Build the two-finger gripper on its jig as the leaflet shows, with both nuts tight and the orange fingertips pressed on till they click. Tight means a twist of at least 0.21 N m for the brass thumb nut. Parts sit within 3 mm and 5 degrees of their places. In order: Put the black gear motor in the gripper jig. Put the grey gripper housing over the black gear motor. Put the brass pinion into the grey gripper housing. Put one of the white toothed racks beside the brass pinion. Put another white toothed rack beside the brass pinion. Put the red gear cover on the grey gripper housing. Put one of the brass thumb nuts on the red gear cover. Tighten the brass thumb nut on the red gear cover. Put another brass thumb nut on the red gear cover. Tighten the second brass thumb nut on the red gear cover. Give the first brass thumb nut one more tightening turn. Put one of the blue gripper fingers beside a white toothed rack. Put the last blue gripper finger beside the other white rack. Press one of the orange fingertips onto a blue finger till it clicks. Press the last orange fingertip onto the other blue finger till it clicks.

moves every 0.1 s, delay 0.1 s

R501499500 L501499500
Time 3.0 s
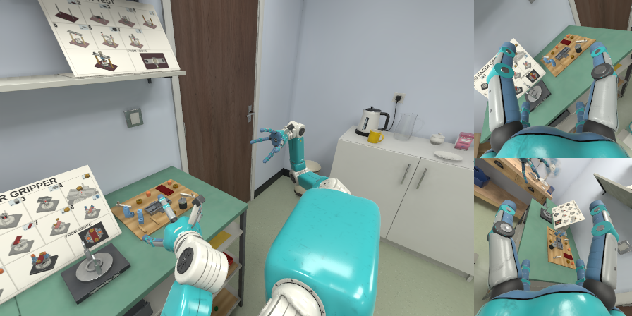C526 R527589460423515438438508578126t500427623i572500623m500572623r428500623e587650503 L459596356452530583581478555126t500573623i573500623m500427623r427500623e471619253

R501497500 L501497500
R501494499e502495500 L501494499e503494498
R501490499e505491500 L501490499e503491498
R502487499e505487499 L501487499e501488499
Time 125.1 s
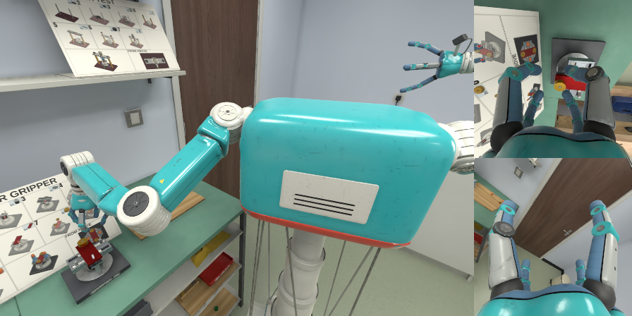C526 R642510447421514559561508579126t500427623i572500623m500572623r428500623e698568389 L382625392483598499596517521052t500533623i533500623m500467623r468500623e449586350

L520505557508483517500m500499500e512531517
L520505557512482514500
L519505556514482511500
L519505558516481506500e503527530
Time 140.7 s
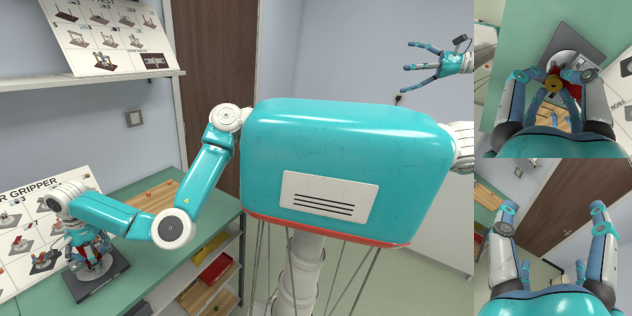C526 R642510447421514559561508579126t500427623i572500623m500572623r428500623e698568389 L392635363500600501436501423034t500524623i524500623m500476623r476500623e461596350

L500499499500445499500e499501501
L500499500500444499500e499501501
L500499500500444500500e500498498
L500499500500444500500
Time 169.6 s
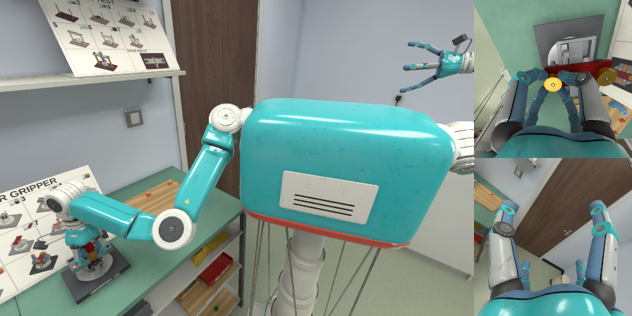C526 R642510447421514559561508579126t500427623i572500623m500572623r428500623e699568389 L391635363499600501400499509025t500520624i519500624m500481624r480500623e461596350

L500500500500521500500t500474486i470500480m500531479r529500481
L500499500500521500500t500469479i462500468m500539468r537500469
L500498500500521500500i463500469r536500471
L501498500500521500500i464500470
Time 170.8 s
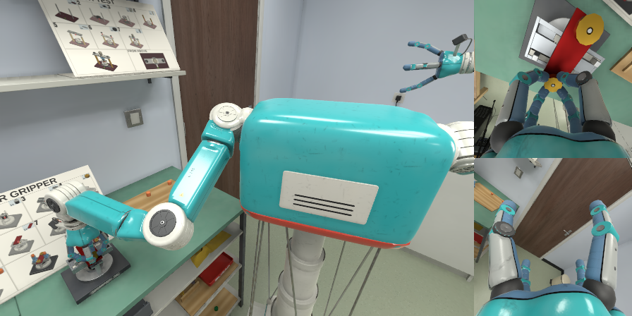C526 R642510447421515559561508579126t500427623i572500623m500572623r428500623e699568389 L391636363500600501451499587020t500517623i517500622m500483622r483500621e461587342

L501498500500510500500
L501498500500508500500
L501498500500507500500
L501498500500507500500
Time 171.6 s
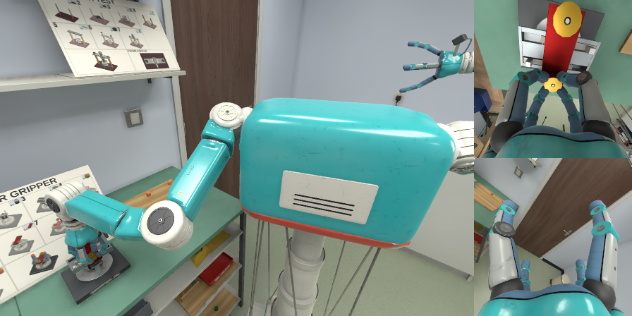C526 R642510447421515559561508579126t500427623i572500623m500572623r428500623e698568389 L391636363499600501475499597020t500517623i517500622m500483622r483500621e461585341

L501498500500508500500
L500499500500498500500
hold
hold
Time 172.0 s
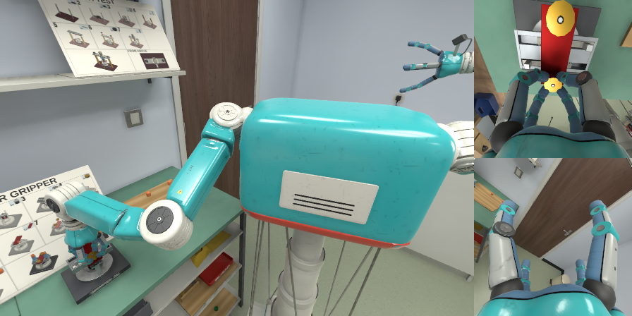C526 R642510447421514559561508579126t500427623i572500623m500572623r428500623e698568389 L391636363499600501476498597020t500517623i517500622m500483622r483500621e461585341

hold
hold
L501499500500503500500
L501499500500506500500
L500499500500507500500
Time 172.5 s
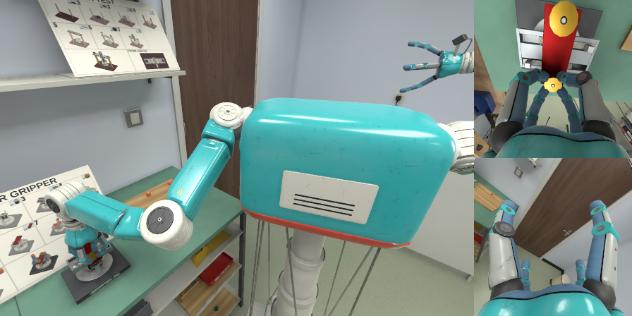C526 R642510447421514559561508579126t500427623i572500623m500572623r428500623e698568389 L391636363499600501479498598020t500517623i517500622m500483622r483500621e461585341

L500498500500506500500
L501498500500504500500
hold
hold
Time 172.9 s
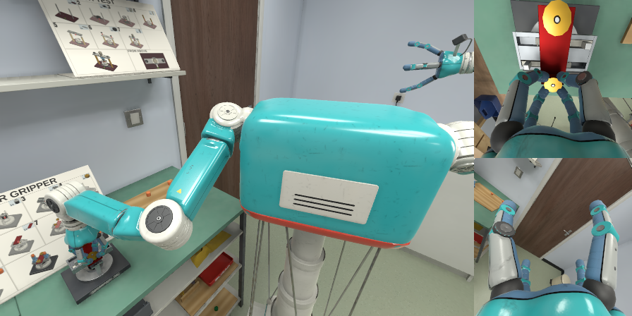C526 R642510447421515559561508579126t500427623i572500623m500572623r428500623e698568389 L391636363499600501485498599020t500517623i517500622m500483622r483500621e461584341

Lt500477486i470501479m500530479r529501481
Lt500492496i488500495m500512495r511500495
Lt500501500i501500500m500499500r499500500
L500497500500499500500t500502500i502500500m500498500r498500500
L498489502500492500500t500503500i502500500m500497500r497500500
L494481505500482500500t500503499i503500499m500497499r497500499e492500504
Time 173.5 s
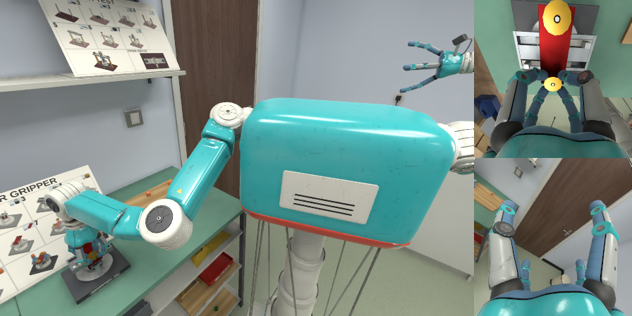C526 R642510447421514559561508579126t500427623i572500623m500572623r428500623e698568389 L391634363499600501480498598027t500520623i520500623m500480623r480500622e461584341

L490484508500468500500t500504500i504500500m500495500r495500500e488506510
L487492510500456499500r496500501e485510514
L486497510500451499500t500502501i503500501e485512517
L487498510500450500500e486512518
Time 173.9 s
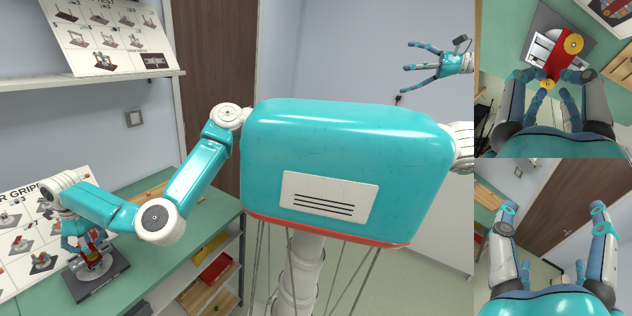C526 R642510447421514559561508579126t500427623i572500623m500572623r428500623e698568389 L386630367500600501428499569035t500524623i524500623m500476623r476500623e455587346

L488499509499449500500t500501500e487512519
L488499509499449500500r499500500e486511519
L487499510500450500500e486504514
L486499510500451500500e486497509
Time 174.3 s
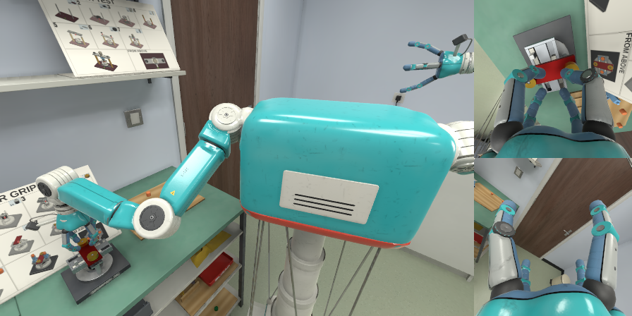C526 R642510447421515559561508579126t500427623i572500623m500572623r428500623e698568389 L381629371500600501400500499036t500525623i524500623m500475623r475500623e450591354

L486500510500457500500e486496508
L488500509500467500500
L493499506500481500500
hold
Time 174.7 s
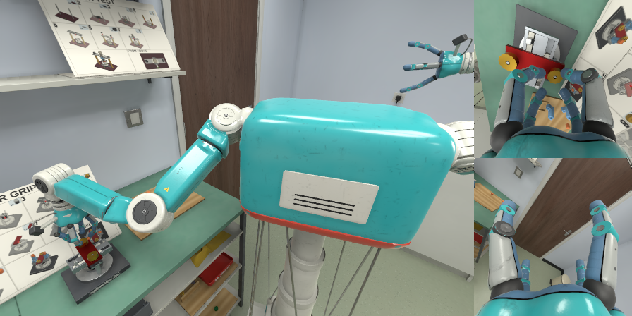C526 R642510447421514559561508579126t500427623i572500623m500572623r428500623e698568389 L376630375500600501412500452036t500525623i524500623m500475623r475500623e445591358

hold
hold
hold
hold
L500505499
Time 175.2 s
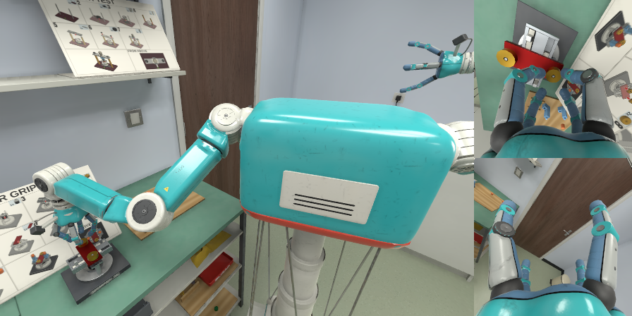C526 R642510447421514559561508579126t500427623i572500623m500572623r428500623e698568389 L376630375500600501413500451036t500525623i524500623m500475623r475500623e445591358

L500510499
L500512499
L500511499
hold
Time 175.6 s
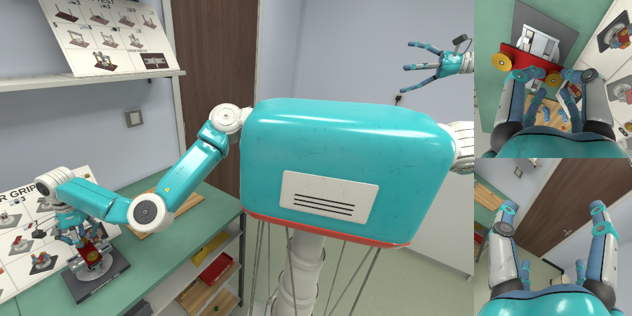C526 R642510447421514559561508579126t500427623i572500623m500572623r428500623e698568389 L376634375500600501413500451036t500525623i524500623m500475623r475500623e446592358

L500501500
hold
hold
Lt500495500i495500500m500504500r504500500
hold
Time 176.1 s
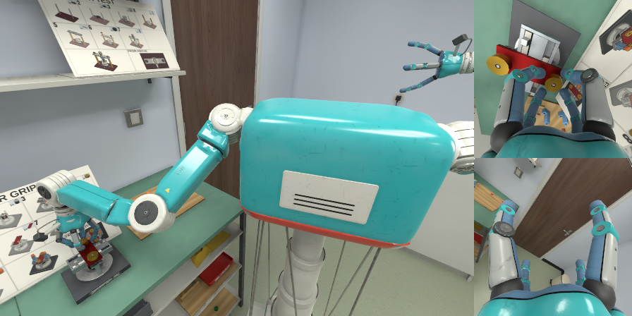C526 R642510447421514559561508579126t500427623i572500623m500572623r428500623e698568389 L376635375500600501413500451034t500524623i524500623m500476623r476500623e446592359

Lt500495500i495500500m500505500r504500500
L500499500499503500500t500495500i495500500m500505500r504500500
L500499500499515500500t500495500i495500500m500505500r504500500
L500499500500527500500t500501500i495500500m500505500r504500500
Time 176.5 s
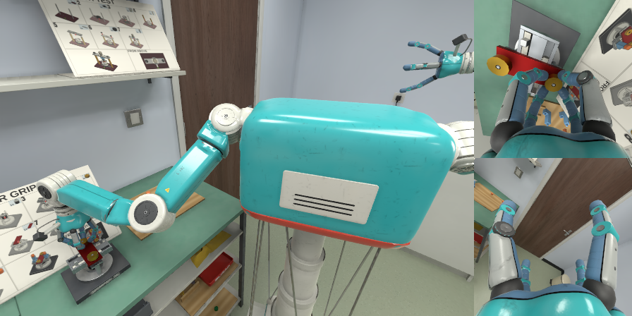C526 R642510447421514559561508579126t500427623i572500623m500572623r428500623e698568389 L376635375500600500408500460025t500519624i518500624m500481623r479500623e446591358

L500499500501530500500t500494497i491500496m500509496r508500497e500494495
L500500500500527500500t500481490i476500485m500524485r524500486
L500500500500524500500t500472482i465500473m500534474r536500474
L500499501500522500500t500471480i464500470m500535472r537500471
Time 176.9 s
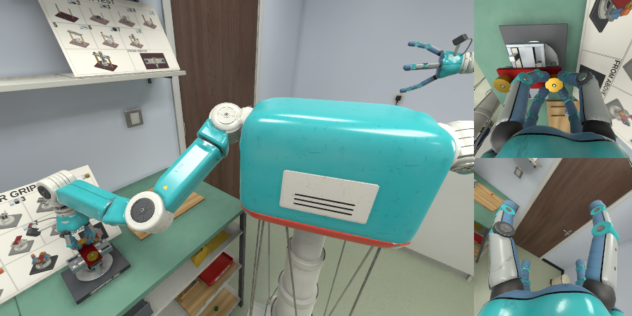C526 R642510447421514559561508579126t500427623i572500623m500572623r428500623e698568389 L376636375500600500400500501021t500518623i516500623m500484622r481500622e446588355

L500498500500521500500t500471479i463500469m500536470r537500470
L501498500500521500500
L501498500500521500500e499497497
L501498500500521499500m500536471
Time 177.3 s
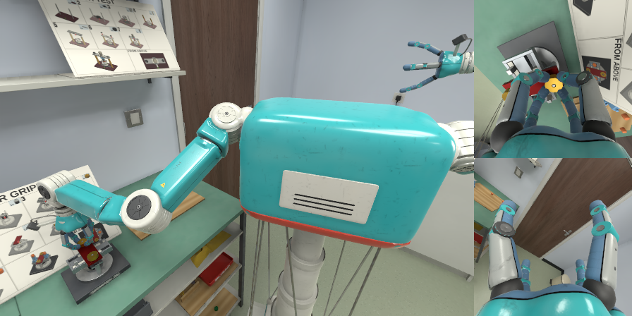C526 R642510447421514559561508579126t500427623i572500623m500572623r428500623e698568389 L376636375499600500405499533020t500517623i516500622m500484622r482500622e445586353

L501498500500521499500
L501498500500521500500
L501498500500521500500
L501498500500521500500
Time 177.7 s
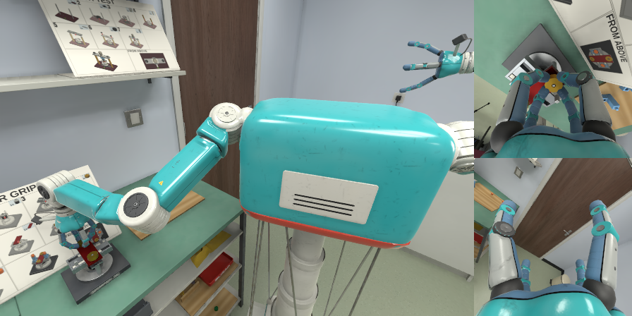C526 R642510447421515559561508579126t500427623i572500623m500572623r428500623e698568389 L376636375500600500420500561020t500517622i516500622m500484622r482500622e445583352

L501498500500521500500e500498498
L501498500500521500500
L502498500500521499500
L502498500500520499500
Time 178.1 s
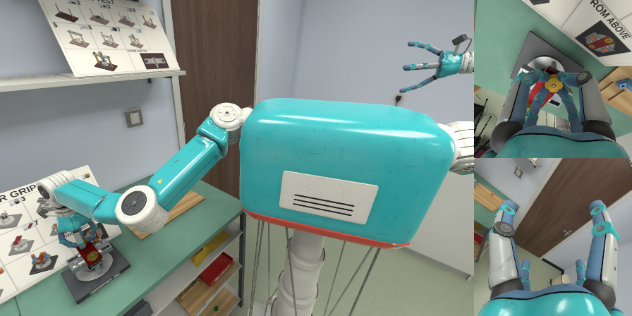C526 R642510447421515559561508579126t500427623i572500623m500572623r428500623e699568389 L376636375499600500443500582020t500517622i516500622m500484622r482500622e444582351

L502498500500515500500
L502498500500510500500
L502498500500508499500
L502498500500507499500
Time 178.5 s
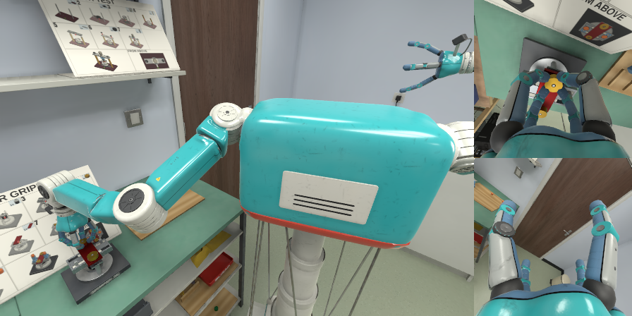C526 R642510447421515559561508579126t500427623i572500623m500572623r428500623e699568389 L376636375500600500459500591020t500517622i516500622m500484622r482500622e444580350

L502498500500507500500
L502498500500507500500
L502498500500508500500
L502498500500508500500e501501500
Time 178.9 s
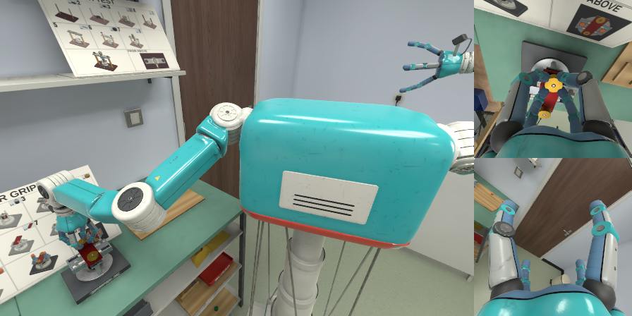C526 R642510447421515559561508579126t500427623i572500623m500572623r428500623e698568389 L375636375499600500469499595020t500517622i516500622m500484622r482500622e444579349

L502498500500507499500
L502498500500507499500e501505503
L501498500500500500500e500500500
Lt500472480i463501469r536501471
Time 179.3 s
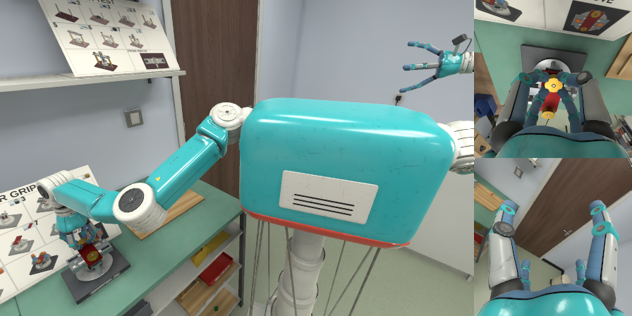C526 R642510447421515559561508579126t500427623i572500623m500572623r428500623e698568389 L375636375499600501474499597020t500517622i516500622m500484622r482500622e444580350

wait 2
Li463501469r537501471
Li463501469r537501471
L501498500500501500500i463501469r537501471
L501498500500503500500i463501469r537501471e501504502
L501498500500504500500i463501469r537501471e501507503
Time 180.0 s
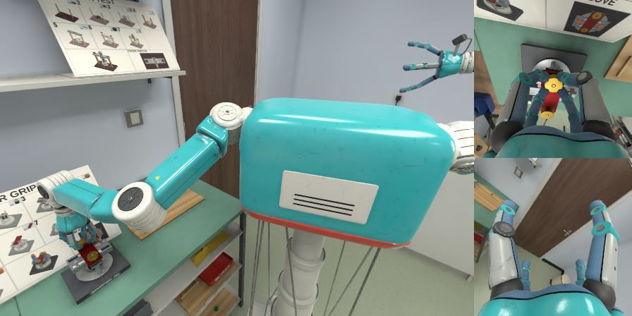C526 R642510447421515559561508579126t500427623i572500623m500572623r428500623e698568389 L375636375499600501475499597020t500517622i516500622m500484622r482500622e444580350

L501498500500504500500i464501469m499536471r537501471e501506503
L501498500500504500500i464501469m499536471r537501471e501504502
Li463501469m499536471r536501471
Li464501470m499536471r537502471
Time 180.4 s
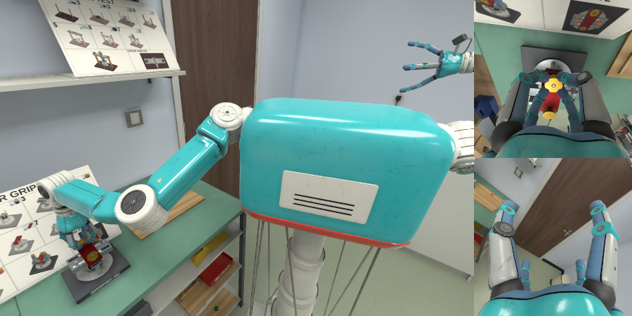C526 R642510447421515559561508579126t500427623i572500623m500572623r428500623e698568389 L375636375499600501479499598020t500517622i516500622m500484622r482500622e444582351

Li464502470m499536471r537502471
Lt500474483i466501474m499534475r534502475
Lt500487494i482501491m500517491r518501491
Lt500501500i500500501m500500501r500500501
Lt500502500i501500500m500499500r499500500
L501499500500500500500t500502499i502500499m500498499r497500499
L501489502499500501500t500503499i502500498m500497499r497500499
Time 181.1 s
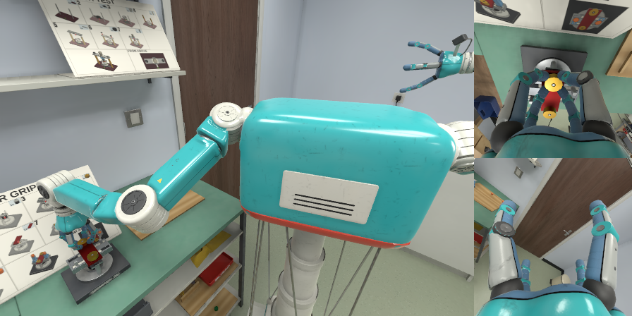C526 R642510447421514559561508579126t500427623i572500623m500572623r428500623e698568389 L376635375499600501480499598025t500520623i519500624m500481623r480500623e445582351

L502474506499499504500t500508500i510500499m500490500r491500500
L507472519498499511500i510500500m500490501r493500501
L515481535496498520500i508500501m500493501e522513492
L520491548497497525500e526525499
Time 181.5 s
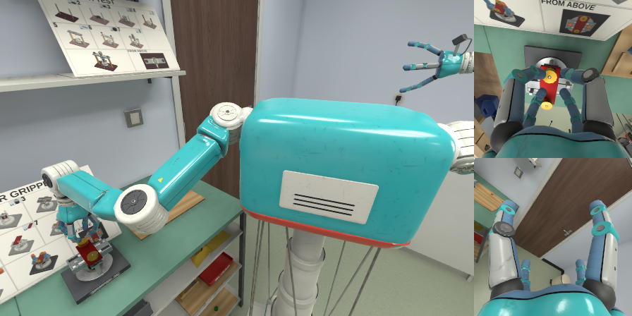C526 R642510447421514559561508579126t500427623i572500623m500572623r428500623e698568389 L378627381487599498478499598041t500527623i527500623m500473623r473500623e450582347

L522499555500496525500i501500500r499500500e524532507
L522503559504496516500r499500500e512531517
L522504561508497502500e495525527
L519508557507497488500e479516532
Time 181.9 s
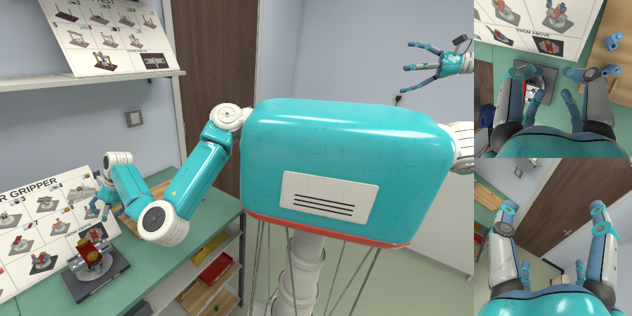C526 R643510447421514559561508579126t500427623i572500623m500572623r428500623e699568389 L388626405460591500474489596043t500528623i529500623m500472623r472500623e455595353

L517514552505497478500e464500531
L513519542502497476500e463490525
L509525528499497479500e473495525
L505526515499498485500
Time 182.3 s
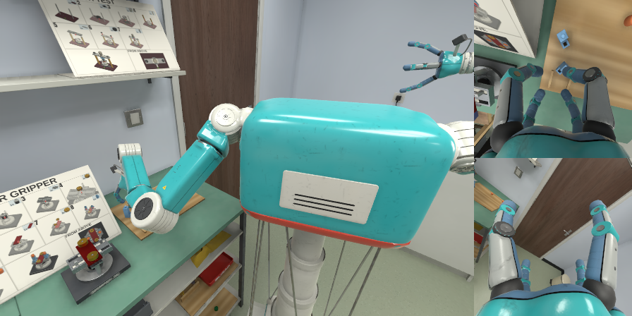C526 R642510447421515559561508579126t500427623i572500623m500572623r428500623e698568389 L396634426488599502466494594043t500528623i529500623m500472623r472500623e441594366

L502522506500499492500
L501513501500500497500
L501505500500500499500
hold
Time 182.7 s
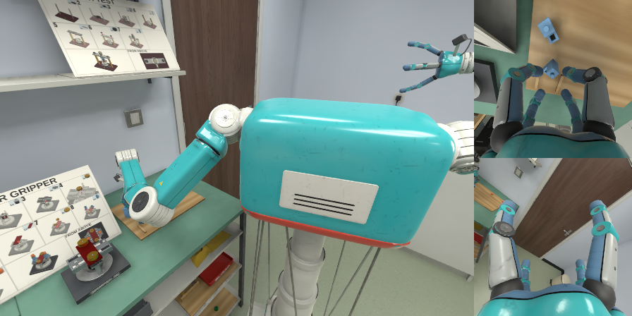C526 R642510447421514559561508579126t500427623i572500623m500572623r428500623e698568389 L398642428500600501465499594043t500528623i529500623m500472623r472500623e441596370

hold
hold
L499508499t500496500i496500500m500505500r504500500
L498517500500501500500
L499521500t500496500i496500500m500505500r504500500
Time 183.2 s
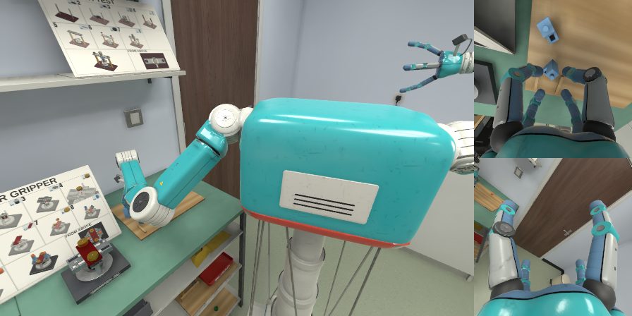C526 R642510447421514559561508579126t500427623i572500623m500572623r428500623e698568389 L398645428500600501465499594039t500526623i527500623m500473623r473500623e441597370

L499519500500501500500t500496500i496500500m500505500r504500500
L499511500t500496500i496500500m500505500r504500500
Lt500496500i496500500m500505500r504500500
L500499500t500496500i496500500m500506500r504500500
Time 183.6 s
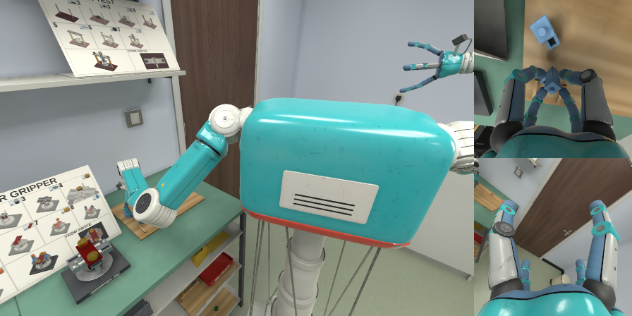C526 R642510447421514559561508579126t500427623i572500623m500572623r428500623e698568389 L397652429500600501466499594029t500521623i523500623m500479623r478500623e442598371

Lt500496500i496500500m500506500r504500500
Lt500496500i496500500m500506499r505500500
Lt500496500i496500500m500506499r505500500
Lt500496500i496500500m500505500r505500500
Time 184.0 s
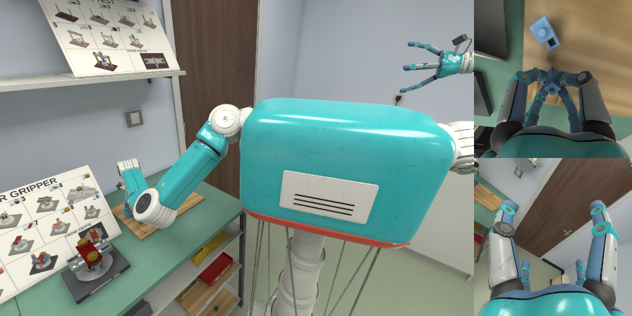C526 R642510447421514559561508579126t500427623i572500623m500572623r428500623e698568389 L397652429500600501466499594017t500516623i518500623m500486623r483500623e442598371

Lt500501500i495500500m500501500r505500500
Lt500501500i495500500m500500499r505500500
Li497500500r501500500
Lt500493497i492500495m500511495r509500495
Lt500487494i484500490m500519490r517500490
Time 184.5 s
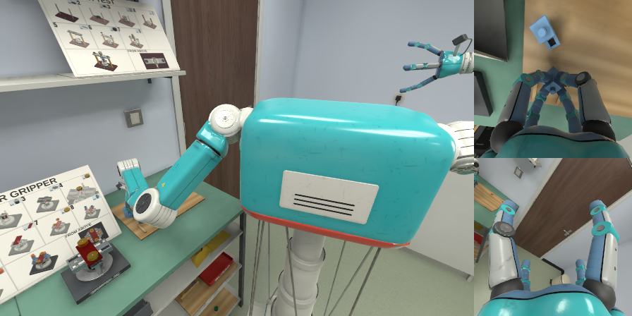C526 R642510447421514559561508579126t500427623i572500623m500572623r428500623e698568389 L397652429500600501466499594017t500516623i515500624m500486623r486500624e442598371

L500497500t500483491i478500486m500524486r523500485
L500485500500499502500i479500487r522500486e501499497
L500470498501498505500e502496492
L500459493502496511500e506493482
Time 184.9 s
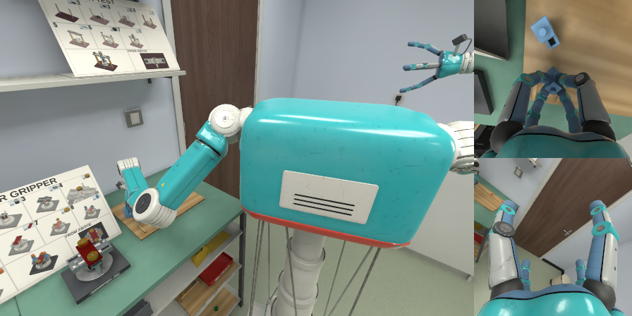C526 R642510447421515559561508579126t500427623i572500623m500572623r428500623e698568389 L397647429497600501465498594012t500514623i513500622m500489623r488500623e442597369

L498453487503493518500e511492475
L496455475503491521500e518491469
L493462464502490522500e525491466
L490475454501489519500e530492467
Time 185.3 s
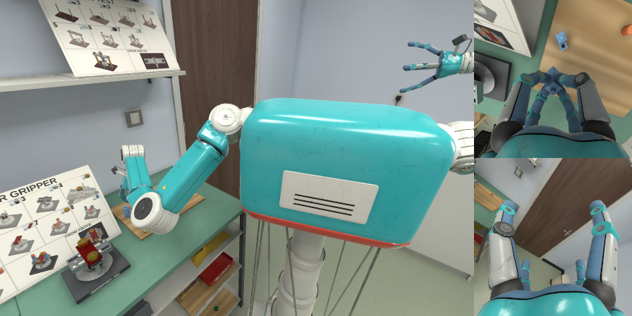C526 R642510447421514559561508579126t500427623i572500623m500572623r428500623e698568389 L395628420470595504457483589012t500514623i513500622m500489623r488500623e449593356

L487485446499487514500e530492471
L485490443499487505500e522489477
L485491444499487497500e511485482
L485491443501487489500e500486489
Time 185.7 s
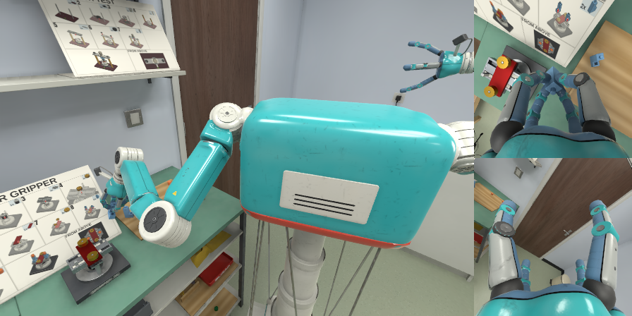C526 R642510447421514559561508579126t500427623i572500623m500572623r428500623e698568389 L388622397456590497444475579012t500514623i513500622m500489623r488500623e458588345

L484492443503488482500e490489497
L485494448505490479500e482485500
L486495453506492479500e479480500
L489500460505494483500i480500488m500523485e481482501
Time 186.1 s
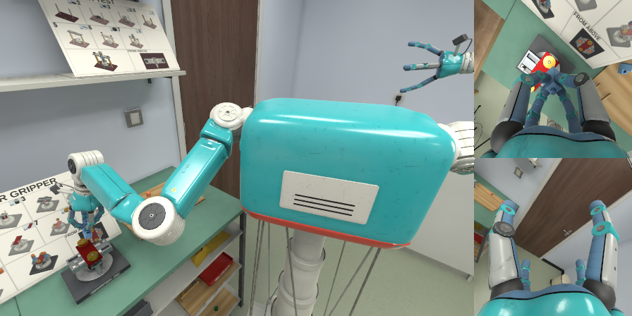C526 R642510447421514559561508579126t500427623i572500623m500572623r428500623e698568389 L381619373483598496427490568012t500514623i513500622m500489623r488500623e452581344

L492505468504495488500e486488502
L495510480503497493500e492496503
L498513491501499497500
L499510497
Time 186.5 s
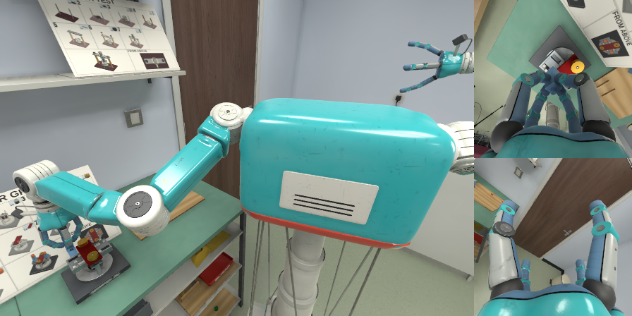C526 R642510447421514559561508579126t500427623i572500623m500572623r428500623e699568389 L377623361500600501422499563012t500514623i513500622m500489623r488500623e448579346

L500505499
L500501500
hold
hold
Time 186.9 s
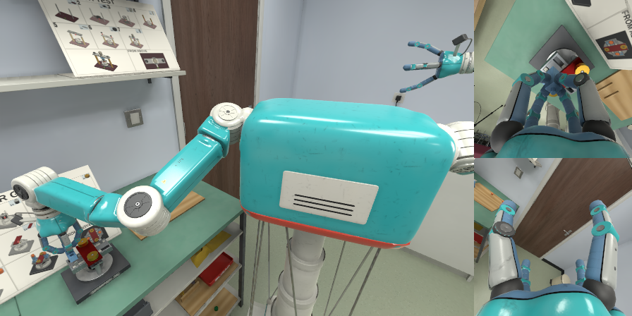C526 R642510447421514559561508579126t500427623i572500623m500572623r428500623e699568389 L377625361500600500422500563012t500514623i513500622m500489623r488500623e448579346

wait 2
L500500500501499500500
L500501500501498500500i481500489r521500487
L500502500
L500502500501498500500
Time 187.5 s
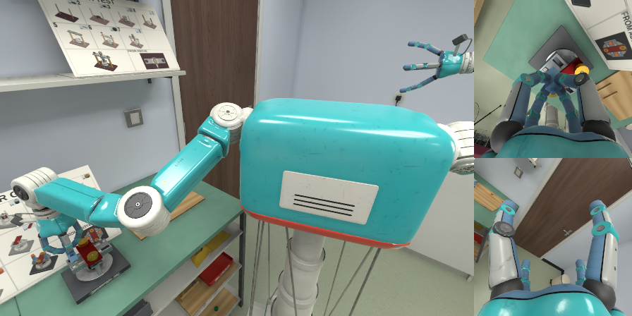C526 R642510447421514559561508579126t500427623i572500623m500572623r428500623e699568389 L377626361500600501421499561012t500514623i513500622m500489623r488500623e448580346

L500503500
L500503500
L500504500
L500504500
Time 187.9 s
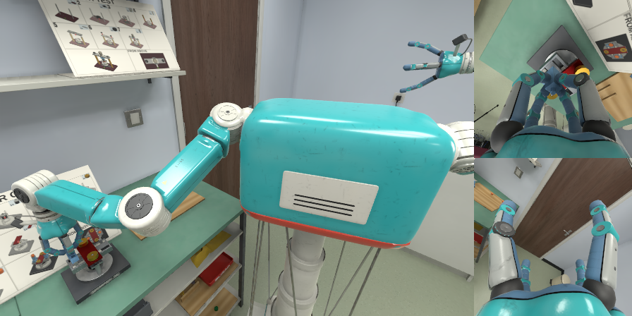C526 R642510447421514559561508579126t500427623i572500623m500572623r428500623e699568389 L377628361500600502420499560012t500514623i513500622m500489623r488500623e448580346

L500504500
L500505500
L500505500
L499505500
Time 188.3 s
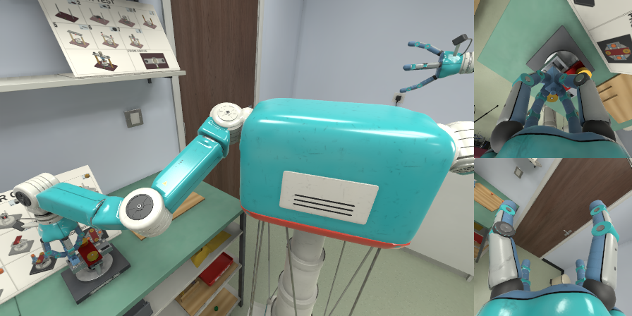C526 R642510447421514559561508579126t500427623i572500623m500572623r428500623e699568389 L377630361500600502420499560012t500514623i513500622m500489623r488500623e448581347

L499503500
hold
L500499500
Lt500484491m500524484
hold
